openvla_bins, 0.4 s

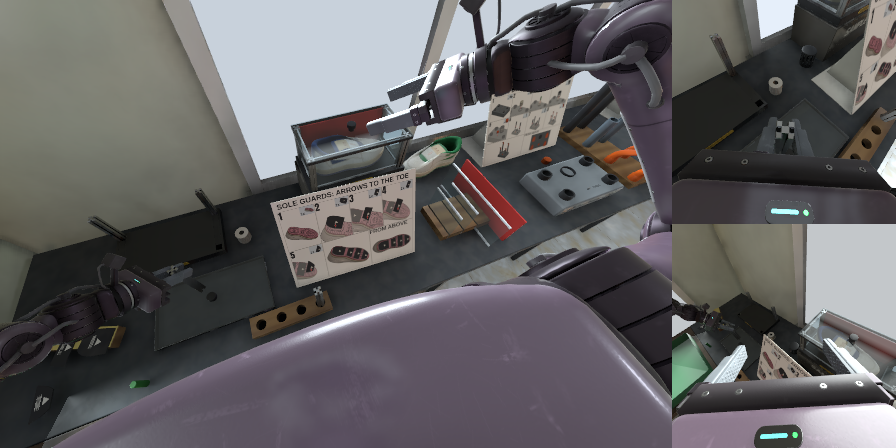R 87 -199 413, -79 3 62, 39 -74 54, 110. L -391 119 607, 33 -22 92, 90 37 -23, 20. Base. Camera 1624, 0 -53 -85

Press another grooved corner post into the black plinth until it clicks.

128 128 128 128 128 128 255 49 117 138 129 101 85 1 128 128 128
